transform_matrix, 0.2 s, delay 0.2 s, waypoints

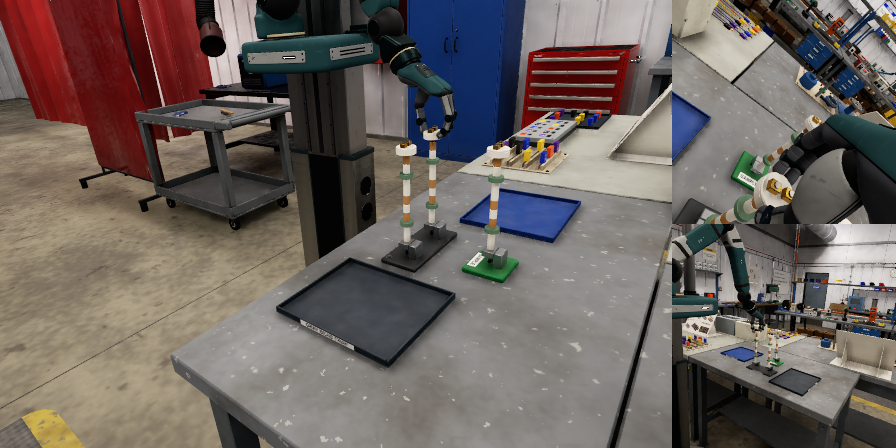R 136 489 260, 0 2 -100, 20 98 2, 33, tips 15 22 124, 21 69 125, 5 70 125. Base. Camera 969 905 473, -69 -59 -42, -62 78 -8
matrix: -0.981 0.196 -0.005 0.136 0.196 0.980 0.017 0.489 0.008 0.015 -1.000 0.260; gripper: 0.033; thumb: 0.015 0.022 0.124; index: 0.021 0.069 0.125; middle: 0.005 0.070 0.125
base: 0.000 0.000 0.000

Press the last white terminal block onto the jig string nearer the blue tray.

matrix: -0.981 0.192 -0.002 0.136 0.192 0.981 0.021 0.488 0.006 0.020 -1.000 0.256; gripper: 0.018; thumb: 0.017 0.039 0.120; index: 0.020 0.058 0.122; middle: 0.005 0.063 0.123
